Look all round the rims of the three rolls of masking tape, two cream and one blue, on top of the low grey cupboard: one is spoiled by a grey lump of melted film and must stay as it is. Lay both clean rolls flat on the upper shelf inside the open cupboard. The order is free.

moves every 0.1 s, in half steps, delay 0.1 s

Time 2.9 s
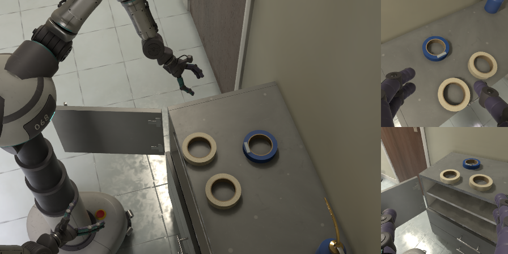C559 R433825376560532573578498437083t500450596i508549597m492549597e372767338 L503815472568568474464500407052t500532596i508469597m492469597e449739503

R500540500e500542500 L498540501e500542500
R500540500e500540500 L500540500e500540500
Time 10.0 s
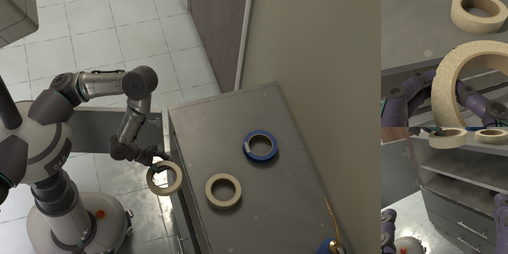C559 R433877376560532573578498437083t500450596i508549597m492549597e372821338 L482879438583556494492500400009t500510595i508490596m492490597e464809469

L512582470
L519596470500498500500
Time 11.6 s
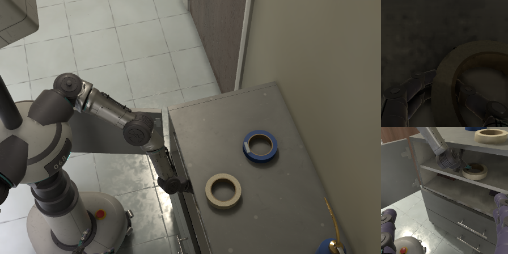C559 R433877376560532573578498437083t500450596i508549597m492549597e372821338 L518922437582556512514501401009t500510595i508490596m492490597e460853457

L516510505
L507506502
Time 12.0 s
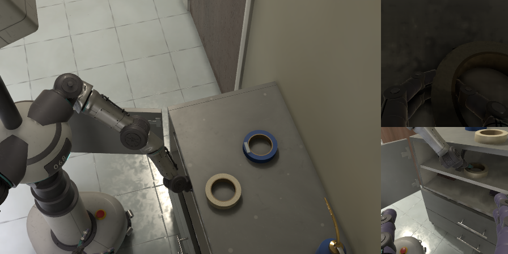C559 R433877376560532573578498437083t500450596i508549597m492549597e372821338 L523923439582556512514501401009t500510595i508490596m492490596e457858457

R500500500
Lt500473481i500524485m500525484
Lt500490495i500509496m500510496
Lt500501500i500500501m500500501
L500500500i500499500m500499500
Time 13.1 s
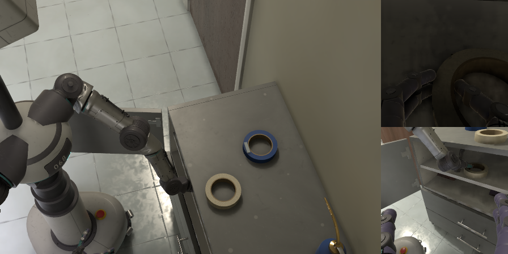C559 R433877376560532573578498437083t500450596i508549597m492549597e372821338 L521921439590542513514501401018t500515595i508486597m492486597e456859456

L486488498503500468500t500514501i500488500m500488500
L478490497502500480500i500490500m500491500
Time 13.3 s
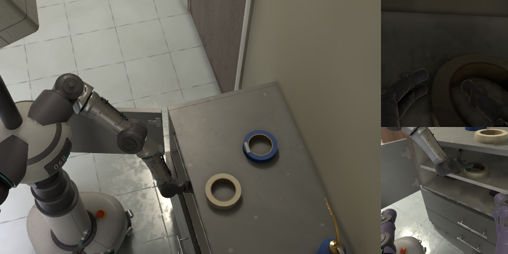C559 R433877376560532573578498437083t500450596i508549597m492549597e372821338 L521919438594530513514500401034t500523596i508478597m492478597e454862455

L466492496501500494500t500505500
L445488495499500506500
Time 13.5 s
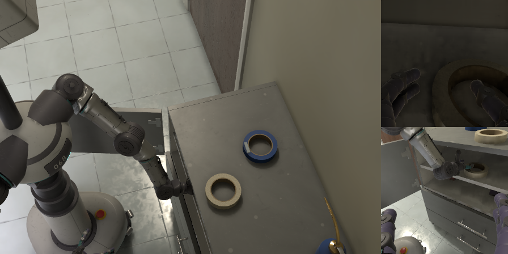C559 R433877376560532573578498437083t500450596i508549597m492549597e372821338 L518918438597522513514500401047t500530596i508472597m492472597e453863454

L425482492498502514500
L416474489497504522500
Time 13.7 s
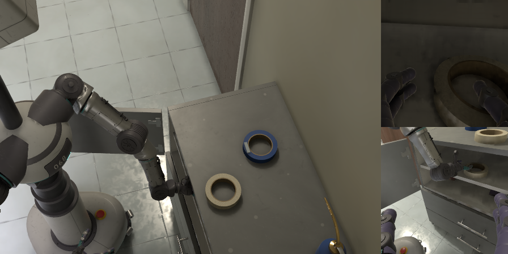C559 R433877376560532573578498437083t500450596i508549597m492549597e372821338 L513917437596524513514500401052t500532596i508469597m492469597e456858454

L410468489496506528500
L414466491498508530500
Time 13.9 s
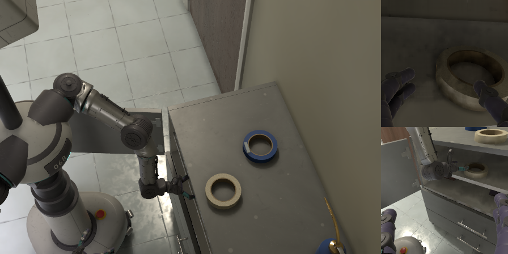C559 R433877376560532574578498437083t500450596i508549597m492549597e372821338 L504915436594531511512500401052t500532596i508469597m492469597e460851454

L425470492500506526500
L444480493499504518500
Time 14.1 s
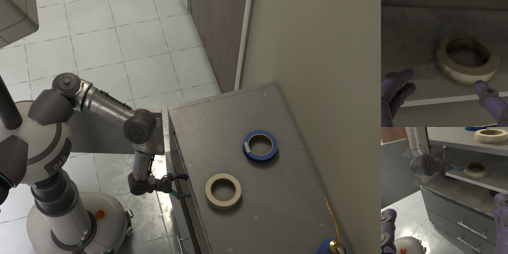C559 R433877376560532574578498437083t500450596i508549597m492549597e372821338 L495911435591541508509500400052t500532596i508469597m492469597e463843455

L464488495499504511500
L483494498499502506500
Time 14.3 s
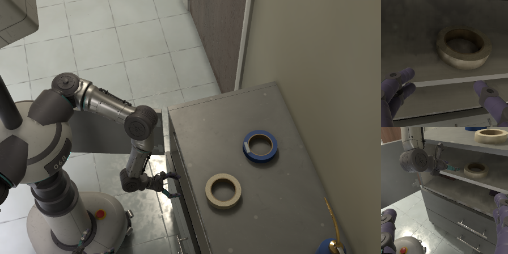C559 R433877376560532574578498437083t500450596i508549597m492549597e372821338 L488909434588547507508500400052t500532596i508469597m492469597e463840455

L494498499500500503500
hold
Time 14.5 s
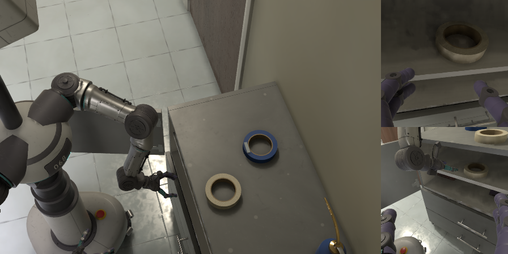C559 R433877376560532574578498437083t500450596i508549597m492549597e372821338 L486908434587549506507500400052t500532596i508469597m492469597e464839455

hold
L500482497500500503500
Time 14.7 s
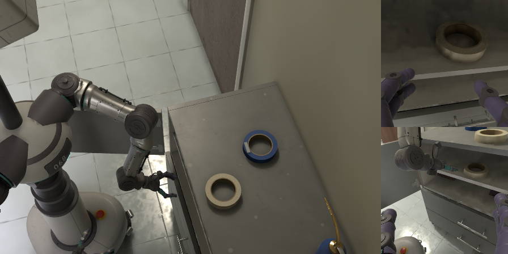C559 R433877376560532574578498437083t500450596i508549597m492549597e372821338 L486908434586550506507500400052t500532596i508469597m492469597e464838455

L499460493499500508500
Re500498500 L501434489500500513500e509430511
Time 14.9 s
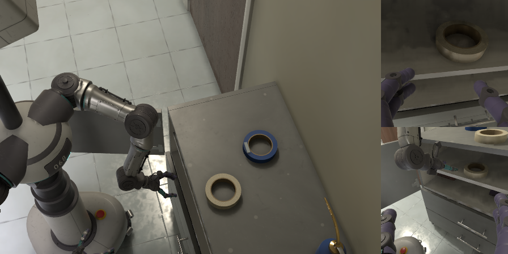C559 R433877376560532573578498437083t500450596i508549597m492549597e372821338 L486908434586550506507500400052t500532596i508469597m492469597e464837455

L503416488499498516500
L509404485498498520500
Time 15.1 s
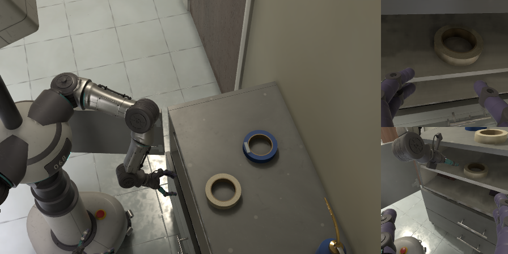C559 R433877376560532573578498437083t500450596i508549597m492549597e372821338 L486900432584555506507500400052t500532596i508469597m492469597e465830457

L520402487499498521500
L539414492501504517500
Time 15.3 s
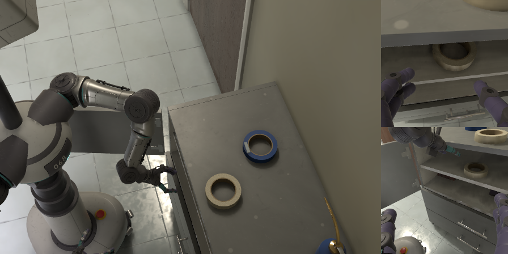C559 R433877376560532574578498437083t500450596i508549597m492549597e372821338 L487890431580560506508500400052t500532596i508469597m492469597e465820460

L557428499500512510500
L578444506499518506500
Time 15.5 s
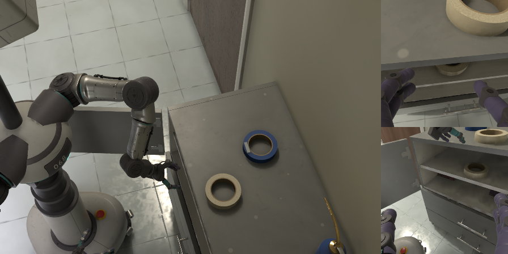C559 R433877376560532574578498437083t500450596i508549597m492549597e372821338 L491881430575566505507500400052t500532596i508469597m492469597e464812465

L591458510500520503500
L593466512500520500500
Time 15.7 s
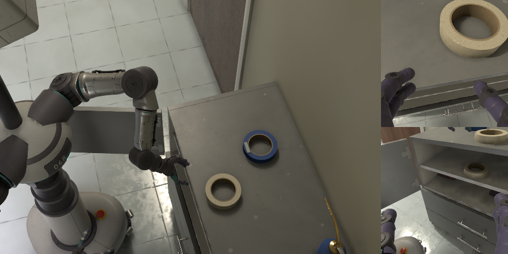C559 R433877376560532574578498437083t500450596i508549597m492549597e372821338 L496876430574567502502500400052t500532596i508469597m492469597e464808471

L584472511500518500500
L565480508500512500500
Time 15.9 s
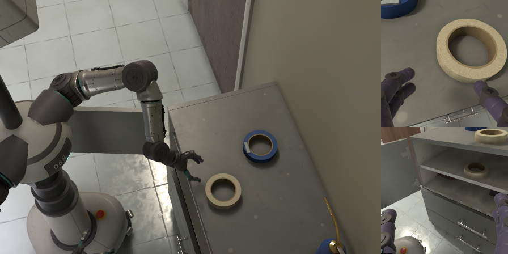C559 R433877376560532573578498437083t500450596i508549597m492549597e372821338 L509871431573568495493500400052t500532596i508469597m492469597e464807475

L542486505500508500500
L521492504
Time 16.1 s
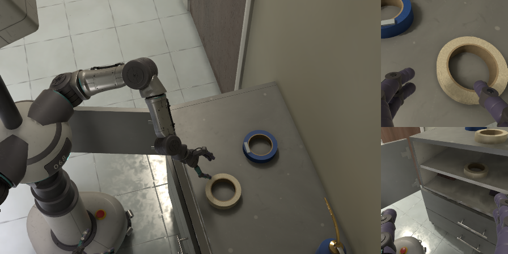C559 R433877376560532573578498437083t500450596i508549597m492549597e372821338 L516869432573568491488500401052t500532596i508469597m492469597e464808476

L507498502500502500500
L500500500
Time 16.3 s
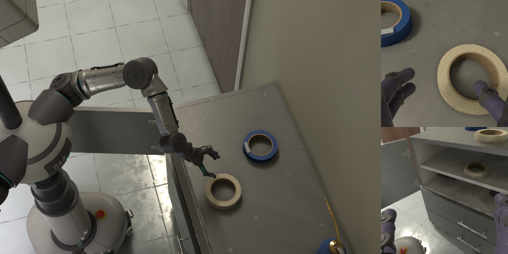C559 R433877376560532573578498437083t500450596i508549597m492549597e372821338 L519868432573568490486500401052t500532596i508469597m492469597e464808477

hold
L500502500t500497500i500502500m500502500
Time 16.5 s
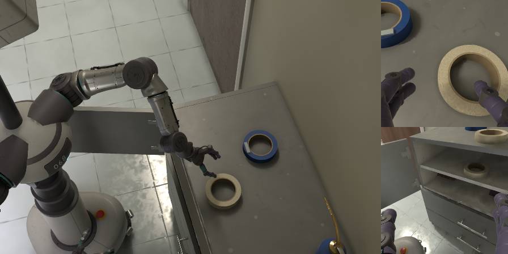C559 R433877376560532573578498437083t500450596i508549597m492549597e372821338 L519868432573568490486500401052t500532596i508469597m492469597e464808477

L509514498499500496500t500494500i500505500m500505500
L518528497499500488500
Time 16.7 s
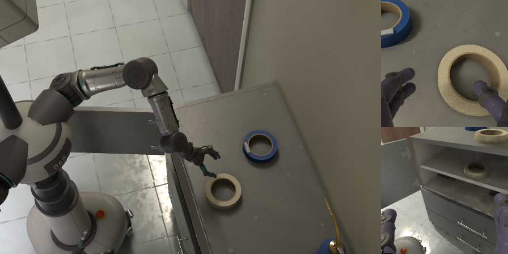C559 R433877376560532573578498437083t500450596i508549597m492549597e372821338 L519868432573568490486500401051t500531596i508469597m492470597e464808477

L528542496498500481500i500505500m500505500
L532552495497500480500t500497500i500505500m500505500
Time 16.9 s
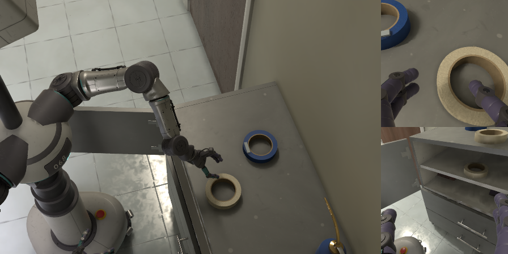C559 R433877376560532573578498437083t500450596i508549597m492549597e372821338 L521872432576564489486500401043t500527596i508473597m492473597e465811476

L525550496498500484500t500496500i500505500m500505500
L516542498498500491500t500495500i500505500m500505500
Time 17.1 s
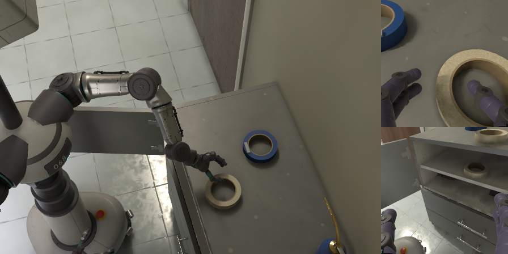C559 R433877376560532573578498437083t500450596i508549597m492549597e372821338 L524876432580559489486500401041t500526596i508474597m492475597e467816473

L510534500t500495500i500505500m500505500
L507530499t500495500i500505500m500505500
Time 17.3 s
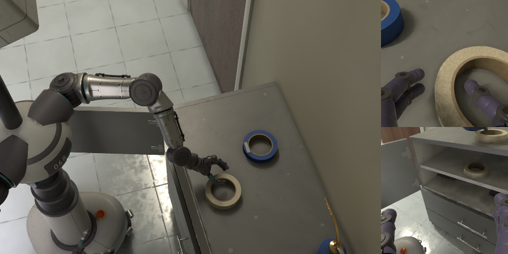C559 R433877376560532573578498437083t500450596i508549597m492549597e372821338 L527882431582556488486500401034t500523596i508478597m492478597e468821472

L502518499t500495500i500505500m500505500
Lt500495500i500505500m500505500
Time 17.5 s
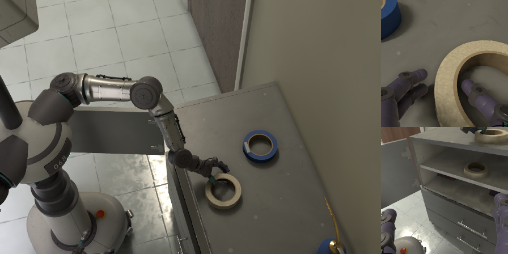C559 R433877376560532573578498437083t500450596i508549597m492549597e372821338 L527885431582556488486500401029t500520596i508480597m492481597e468824471

Lt500495500i500505500m500505500
Lt500495500i500505500m500505500
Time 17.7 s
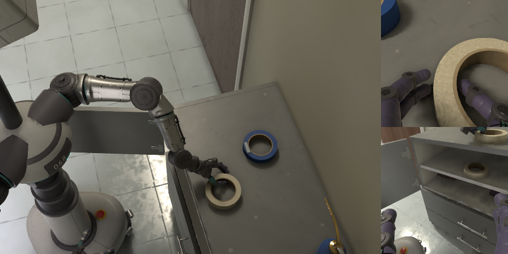C559 R433877376560532573578498437083t500450596i508549597m492549597e372821338 L527885431582556488486500401023t500517596i508483597m492484597e468824470

Lt500495500i500505500m500505500
Lt500495500i500505500m500505500
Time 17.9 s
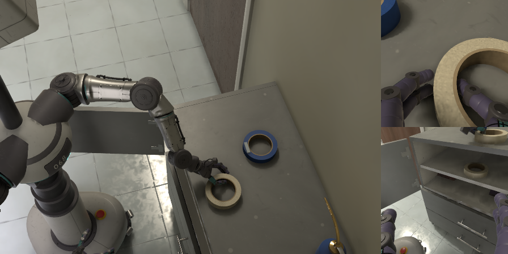C559 R433877376560532573578498437083t500450596i508549597m492549597e372821338 L527885431582556488486500401017t500514596i508486597m492486597e468824470

Li500505500m500501500
Lt500500499i500505500
